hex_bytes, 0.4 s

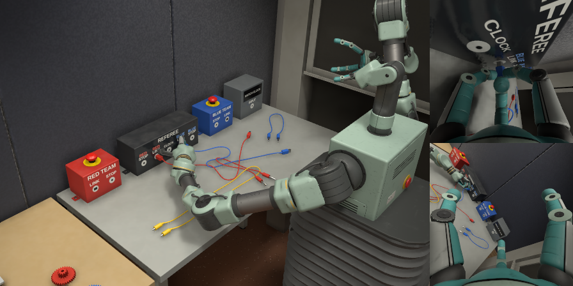R 449 641 1593, -99 7 15, 11 -37 92, 142, tips 0 -82 147, 71 41 147, -71 41 147. L -114 980 1560, -3 17 98, -23 -96 16, 15, tips 0 11 139, 5 -13 144, 18 11 96. Base. Camera 1027, 0 53 85, 100 -1 0

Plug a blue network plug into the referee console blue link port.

7FF801804800800800000800800800800800800800800800800800800800800800FEF800800800800800800800800800800800800
